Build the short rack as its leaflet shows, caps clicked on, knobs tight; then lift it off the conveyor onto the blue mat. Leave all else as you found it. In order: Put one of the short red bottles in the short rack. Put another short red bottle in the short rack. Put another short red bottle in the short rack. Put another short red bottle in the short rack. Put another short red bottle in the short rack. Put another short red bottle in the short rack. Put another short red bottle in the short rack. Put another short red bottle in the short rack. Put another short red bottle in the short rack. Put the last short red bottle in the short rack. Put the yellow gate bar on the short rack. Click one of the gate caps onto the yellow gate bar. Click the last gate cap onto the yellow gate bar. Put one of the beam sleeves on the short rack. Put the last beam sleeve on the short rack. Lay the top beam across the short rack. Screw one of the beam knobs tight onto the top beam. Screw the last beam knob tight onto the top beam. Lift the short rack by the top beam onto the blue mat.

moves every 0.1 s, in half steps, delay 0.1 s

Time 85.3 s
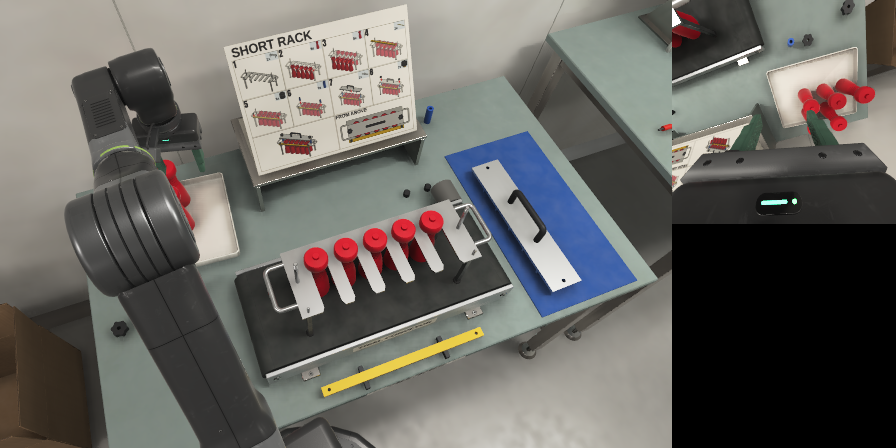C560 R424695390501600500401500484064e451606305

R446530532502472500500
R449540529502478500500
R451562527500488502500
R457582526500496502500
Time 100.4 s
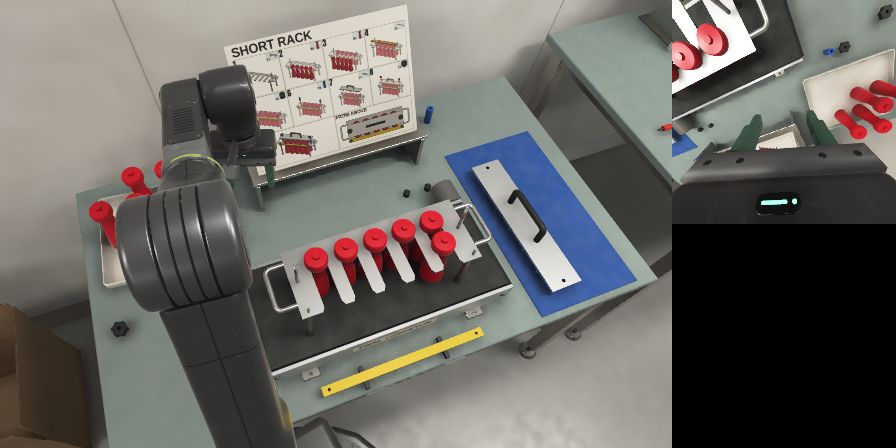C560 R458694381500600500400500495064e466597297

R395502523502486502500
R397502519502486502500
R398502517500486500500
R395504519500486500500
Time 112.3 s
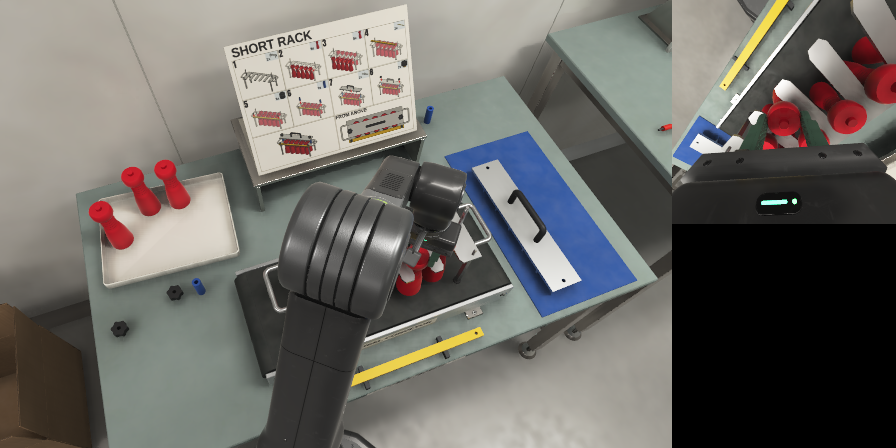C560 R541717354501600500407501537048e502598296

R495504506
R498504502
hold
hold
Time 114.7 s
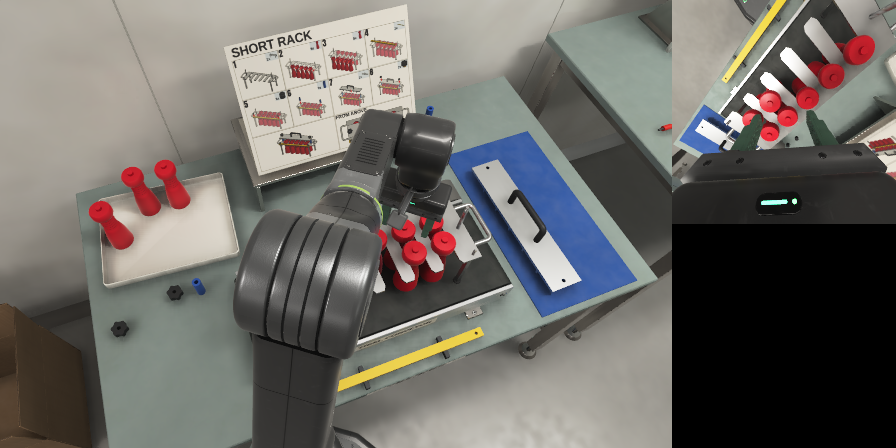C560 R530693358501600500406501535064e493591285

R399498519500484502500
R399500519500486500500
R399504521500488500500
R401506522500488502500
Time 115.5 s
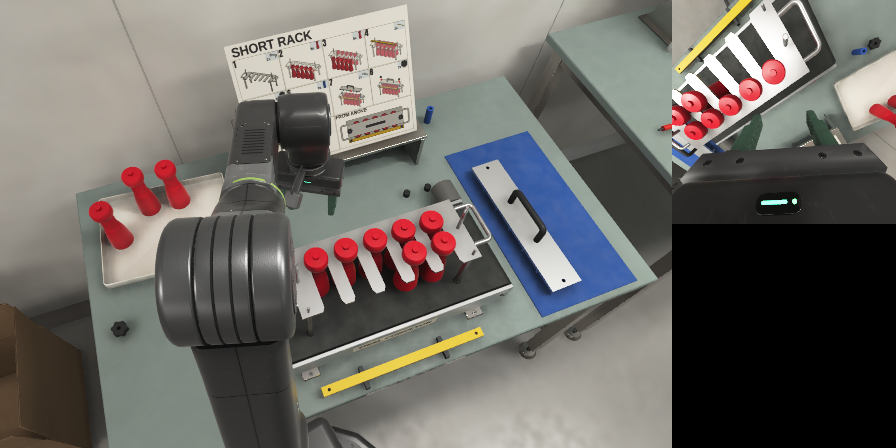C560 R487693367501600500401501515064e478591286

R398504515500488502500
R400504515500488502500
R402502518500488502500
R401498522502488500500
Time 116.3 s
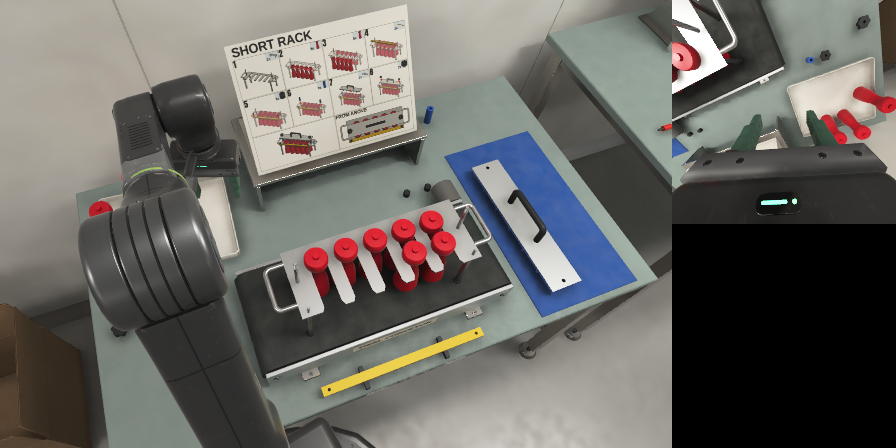C560 R443695375501600500400501495064e460597294

R399498519500488500500
R397504519502488502500
R399504519502486502500
R401500520500486502500
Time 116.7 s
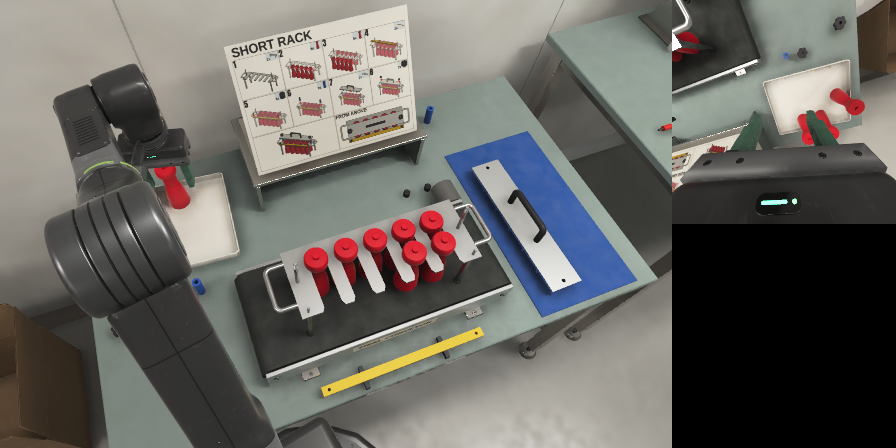C560 R420695380501600500401501486064e449603299

R401498522500488500500
R401502522500488500500
R399510521500484502500
R401520522500480502500
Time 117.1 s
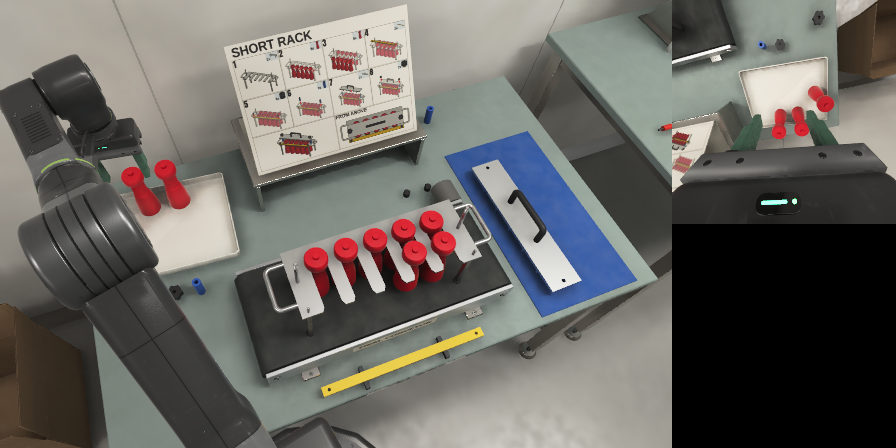C560 R398695385501600500403501476064e437613305

R409536520502484502500
R420552516502490500500
R439570510
R455580507
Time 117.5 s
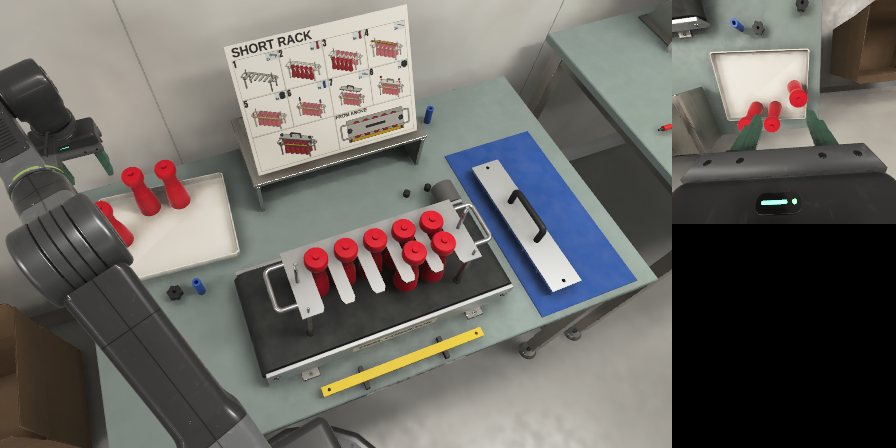C560 R377703389501600500406501465064e424628311

R473580505
R486576502
R496568500
R500558498
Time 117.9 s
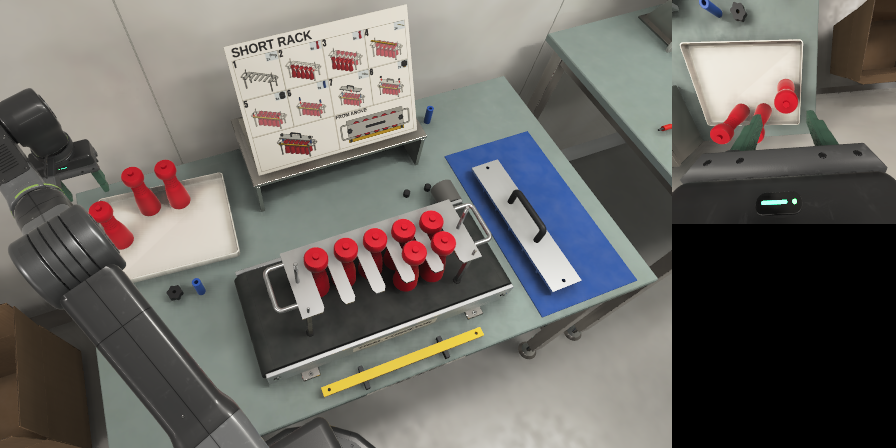C560 R370721391501600500406501465064e418640314

R502546496
R502536496
R502532498
R500530500
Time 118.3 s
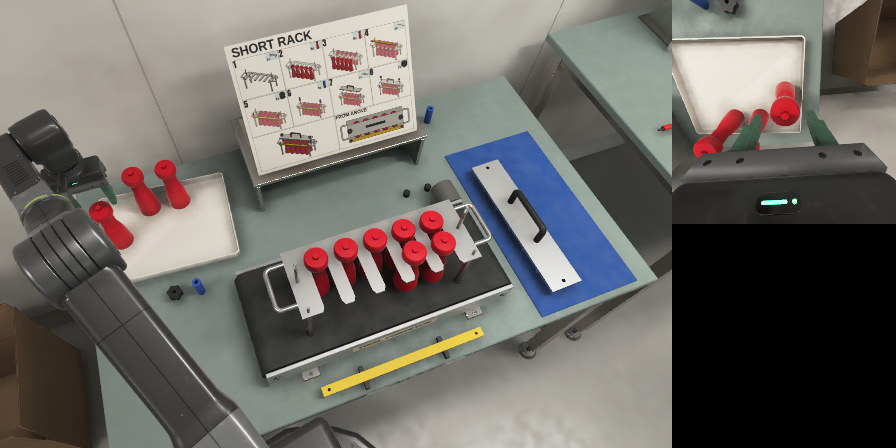C560 R370732390501600500406501465064e416643315

R502524500
R502514498
R502506498
hold
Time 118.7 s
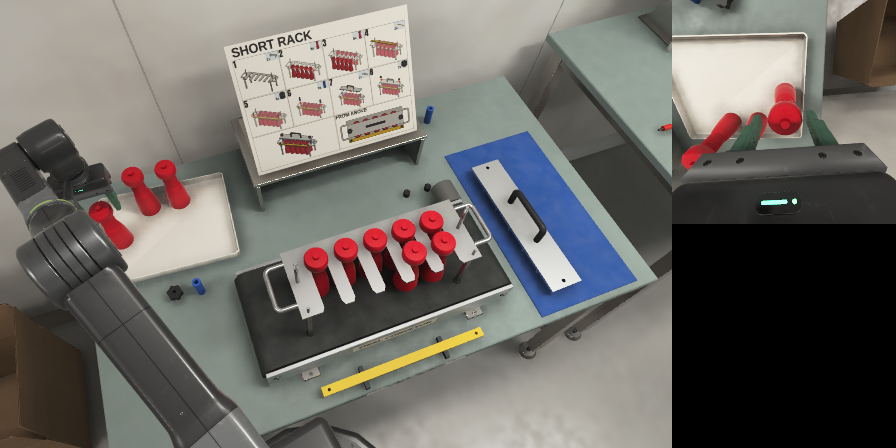C560 R370737390501600500406501465064e415646316

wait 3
R502498498
R504498496
hold
hold
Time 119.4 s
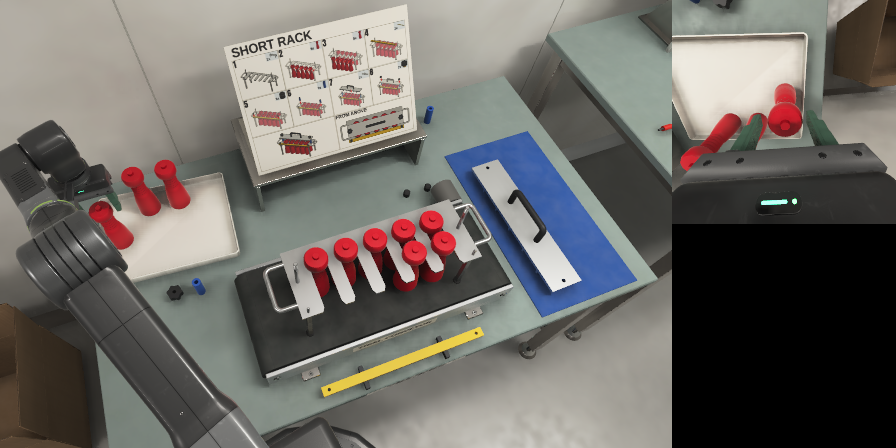C560 R370738390501600500406501465064e415646316

R502498500
hold
R502498498500500502460
R502498498500500502460
R502498498500500500460
hold
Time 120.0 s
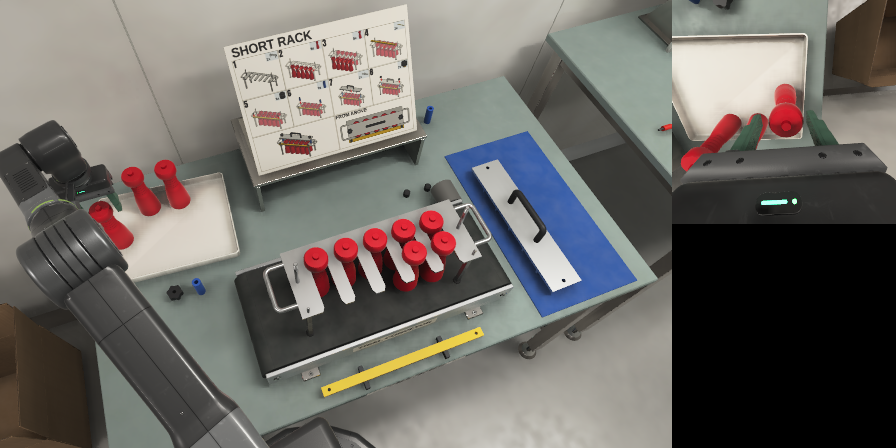C560 R370738390500600500406500465064e416645316

hold
R502498500500500500490
R502498500500500500490
R502498498500500500490
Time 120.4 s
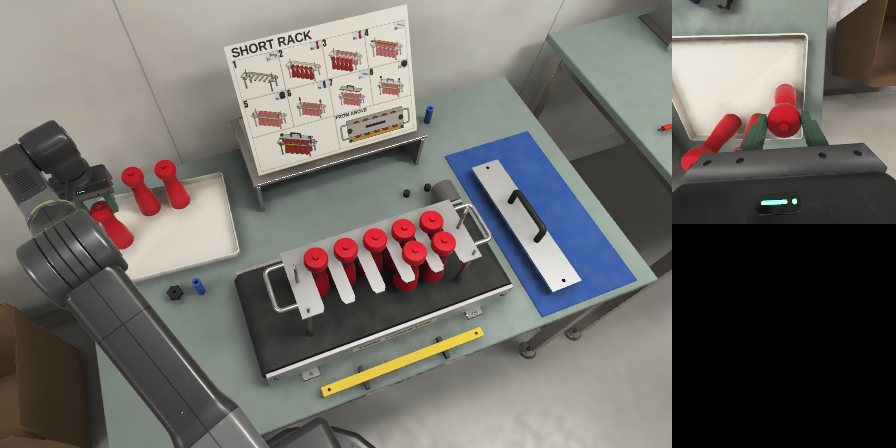C560 R370738390500600500406500465048e416646316

hold
hold
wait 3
R500488500
R500474498
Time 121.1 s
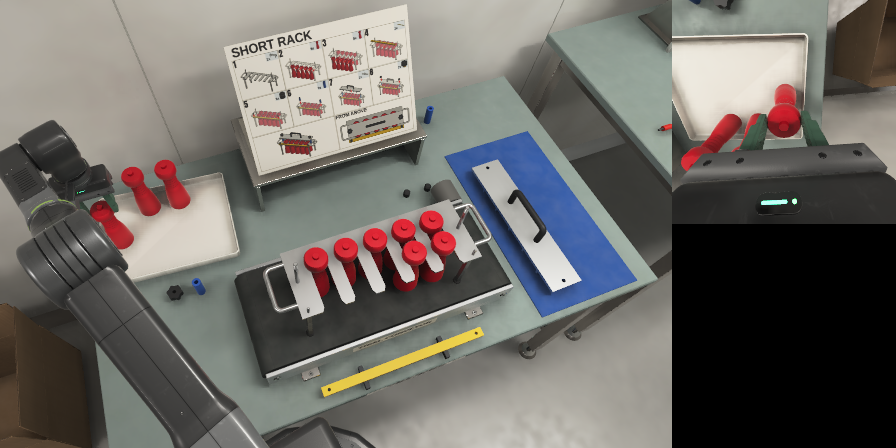C560 R370738390500600500406500465048e416646316

R500454496
R501434492
R503416490
R505404488
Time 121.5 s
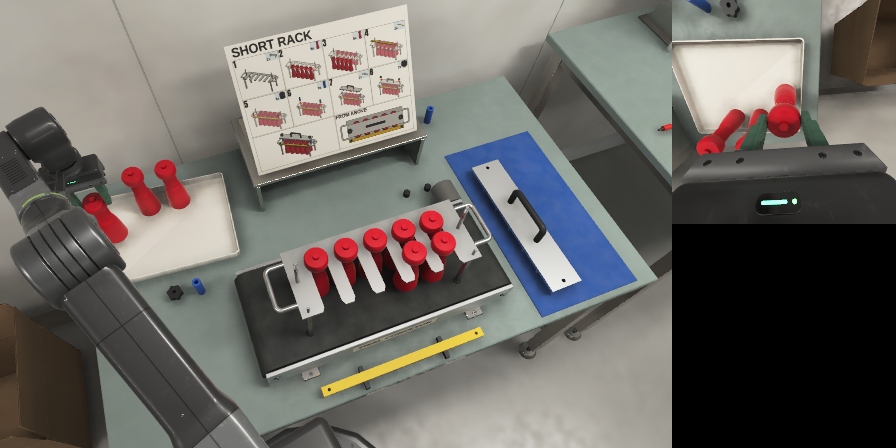C560 R370726389500600500406500465048e417641315

R505398488
R503396488
R505394490
R509392493
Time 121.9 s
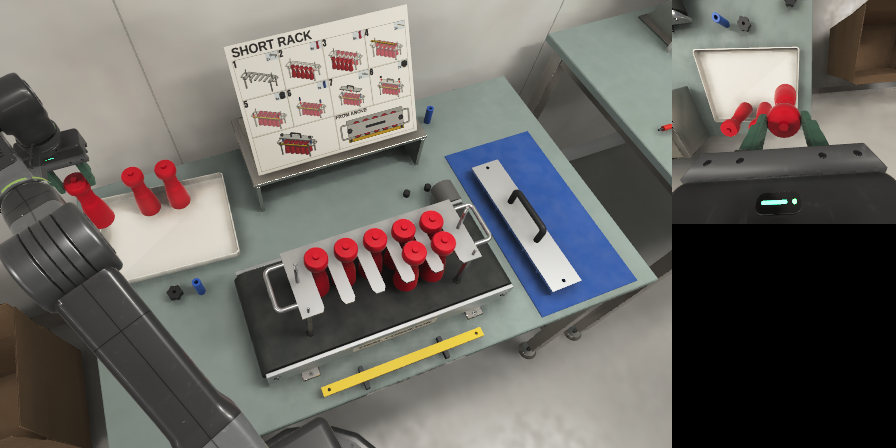C560 R371704387500600500406500465048e420632310

R515394490
R524400484
R536406480
R549412477
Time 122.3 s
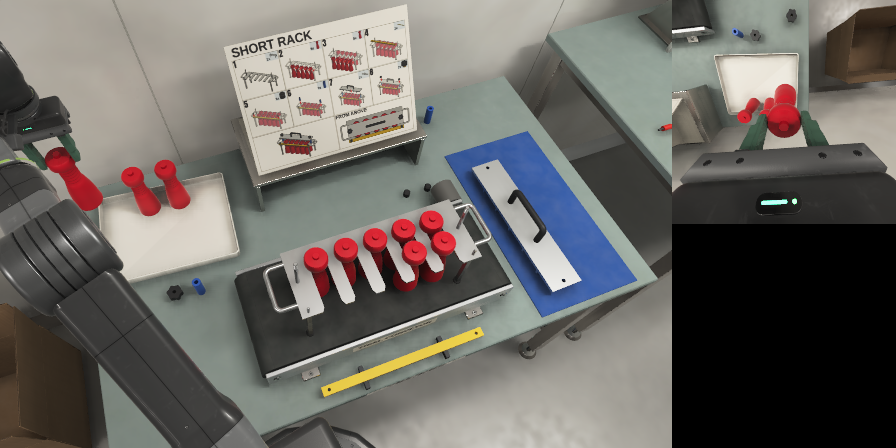C560 R374682385500600500406500465048e424625307

R561424472500502500500
R572438467500508500500
R582450463500514500500
R591460459500518500500
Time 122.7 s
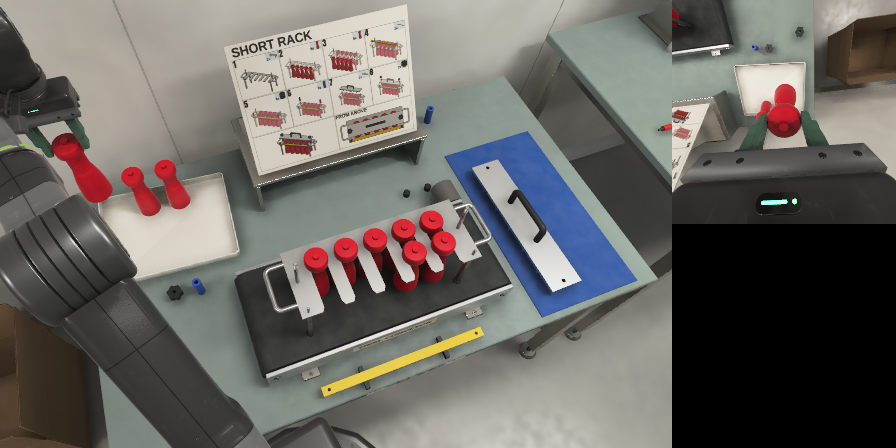C560 R388666379500600500405500469048e434611300

R597474462500518500500
R598488464498516500500
R599498460498514498500
R601502457500512498500
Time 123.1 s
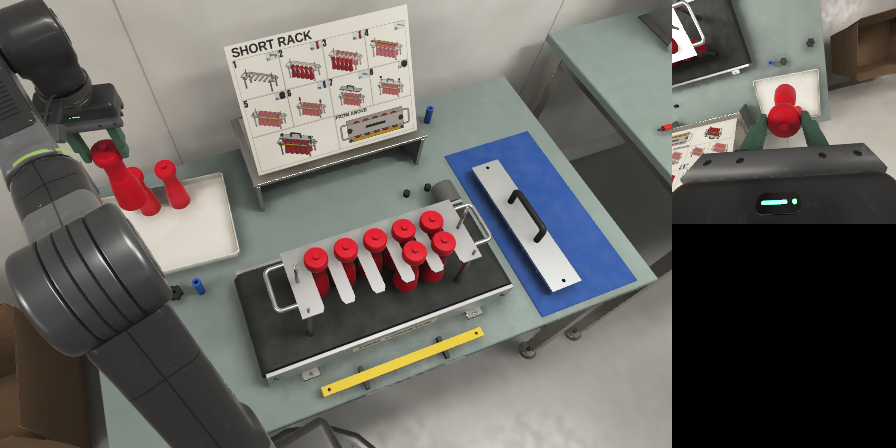C560 R409662371500600500402500481048e448598289

R601500459500512500500
R600496465500512500500
R600496466500512498500
R600498466500514498500
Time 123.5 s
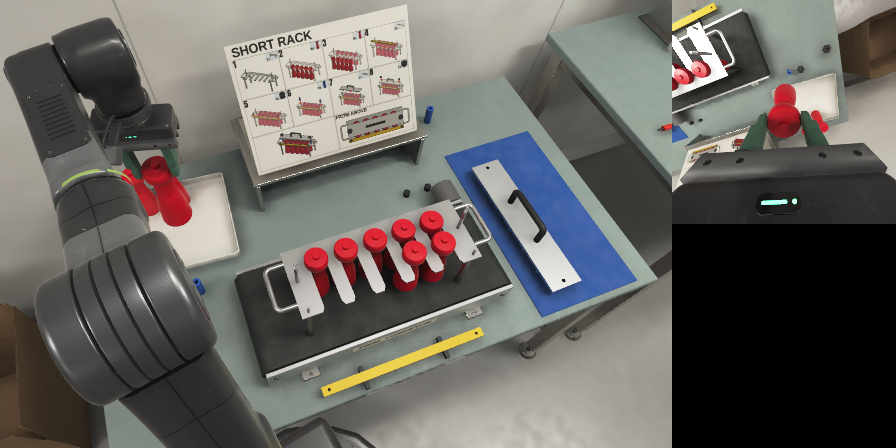C560 R431662363500600500400500490048e462590278

R601496463500514500500
R601494459500512500500
R599496458500512498500
R597498460498514498500
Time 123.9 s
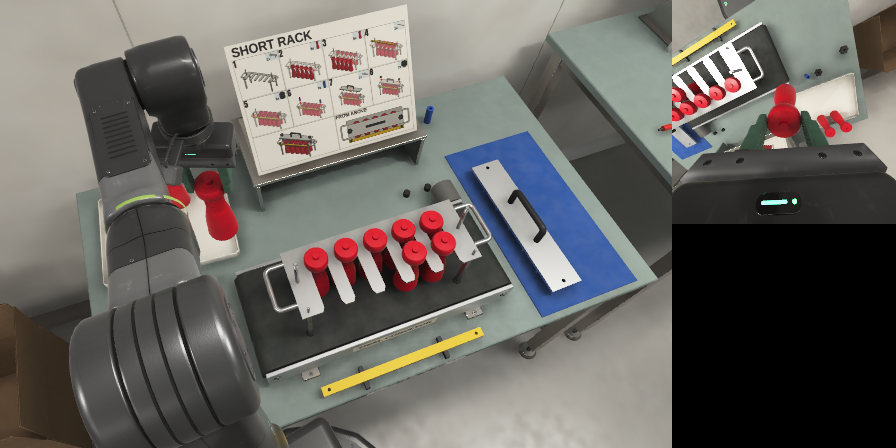C560 R454662355500600500400500500048e472585267

R597496462498514500500
R598496464500512500500
R596498464500512498500
R592500464500512498500
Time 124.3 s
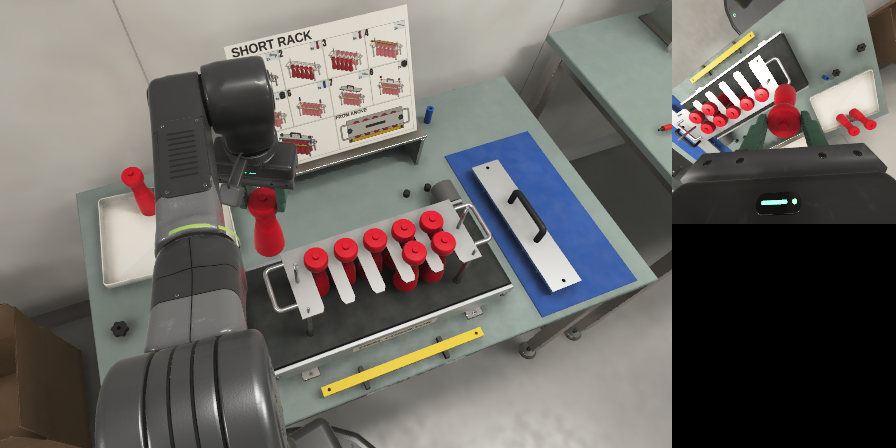C560 R475662347499600500401499510048e479583258

R592502464500512498500
R596502466500514498500
R598504464498514498500
R599502462498512498500
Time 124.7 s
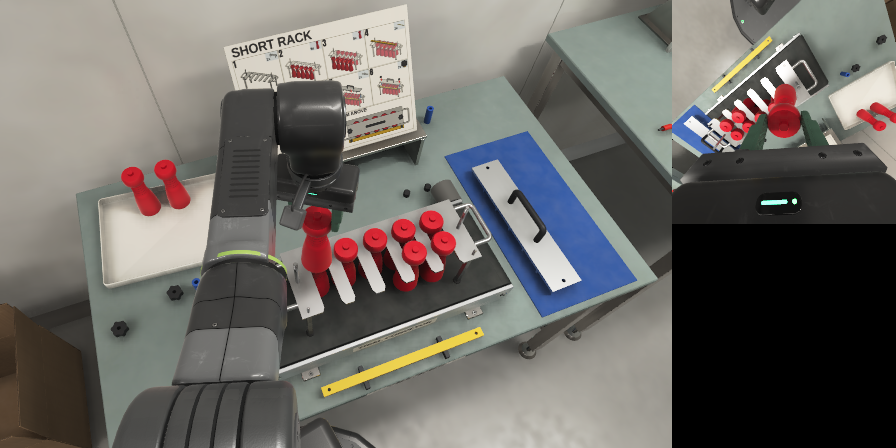C560 R496662340500600500402500520048e482582251

R599496460500512498500
R597494460500514500500
R597502462500516500500
R596514468498518498500
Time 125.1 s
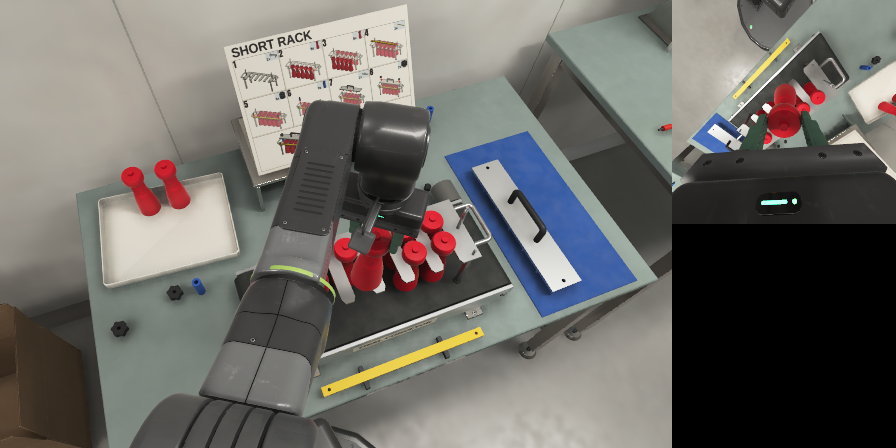C560 R518662331499600500405499530048e483582248

R581542473498512498500
R563568479
R541586492500502498500
R522598504
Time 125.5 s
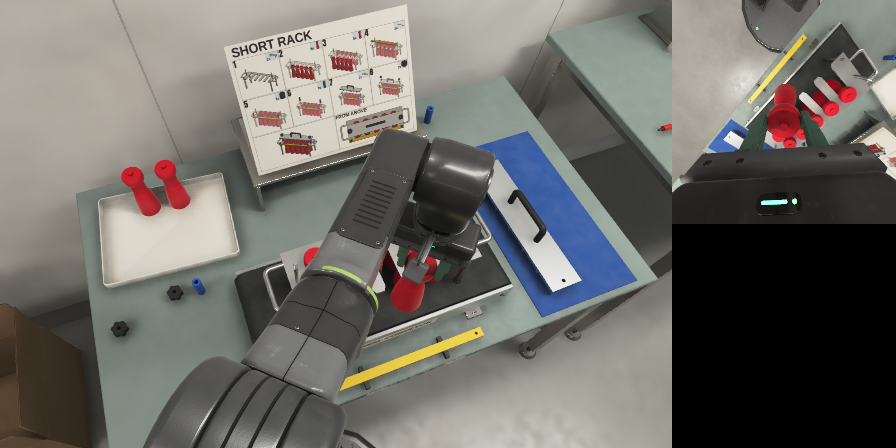C560 R534673326499600500407499537048e486582253

R505604509
R495604510
R493596509
R493584507
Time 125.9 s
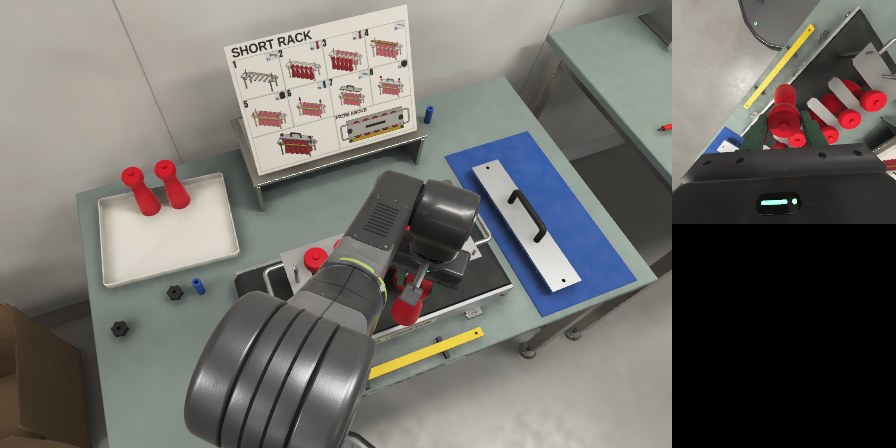C560 R536696328500600500407500537048e491584264

R495568506
R496554504
R496542502
R496532500
